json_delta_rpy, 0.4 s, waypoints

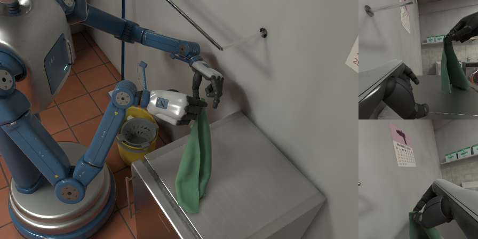R 760 -81 1169, 68 52 -52, 73 -54 42, 0, tips 21 53 177, 25 72 178, 9 64 89, -15 61 80, -31 59 72. L 762 116 973, 16 -72 -67, -82 29 -50, 44, tips 21 -21 177, 22 -112 178, 9 -62 106, -14 -57 94, -30 -55 84. Camera 846 -1044 2176, -11 65 -75, 98 22 4

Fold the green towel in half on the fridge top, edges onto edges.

{"right": {"position": {"x": -3.5, "y": 19.6, "z": -9.1}, "rotation": {"roll": 0.0, "pitch": 0.1, "yaw": 0.3}, "thumb": {"thumb_x": 2.9, "thumb_y": 30.2, "thumb_z": -11.7}, "index": {"index_x": 4.1, "index_y": -28.3, "index_z": -12.6}, "middle": {"middle_x": 0.0, "middle_y": 0.0, "middle_z": -0.1}, "ring": {"ring_x": -0.3, "ring_y": 0.4, "ring_z": -0.2}, "little": {"little_x": 1.1, "little_y": -0.7, "little_z": 0.7}}, "left": {"position": {"x": -1.9, "y": 0.4, "z": -1.9}, "rotation": {"roll": -0.6, "pitch": 0.2, "yaw": 0.3}, "thumb": {"thumb_x": 0.1, "thumb_y": 0.3, "thumb_z": 0.0}, "index": {"index_x": 0.0, "index_y": -0.2, "index_z": 0.0}, "middle": {"middle_x": 0.0, "middle_y": 0.0, "middle_z": 0.1}, "ring": {"ring_x": -0.1, "ring_y": -0.1, "ring_z": -0.1}, "little": {"little_x": 0.3, "little_y": 0.1, "little_z": 0.0}}}
